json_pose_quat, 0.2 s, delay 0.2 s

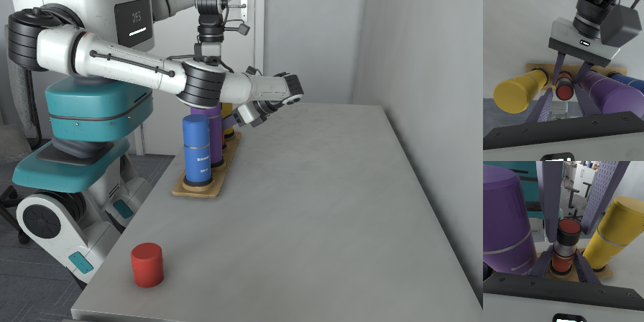R 296 113 74, -81 23 -55, 27 96 0, 51. L 299 114 151, 0 0 -100, 20 -98 0, 56. Base. Camera 552 -970 501, -15 89 -43, 99 16 0
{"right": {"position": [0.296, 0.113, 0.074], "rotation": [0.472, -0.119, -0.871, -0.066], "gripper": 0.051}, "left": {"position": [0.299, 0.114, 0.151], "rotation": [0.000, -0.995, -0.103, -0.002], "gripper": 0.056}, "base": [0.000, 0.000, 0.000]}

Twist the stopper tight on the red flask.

{"right": {"position": [0.296, 0.112, 0.073], "rotation": [0.471, -0.119, -0.872, -0.065], "gripper": 0.041}, "left": {"position": [0.300, 0.113, 0.152], "rotation": [-0.003, -0.860, -0.511, -0.001]}}
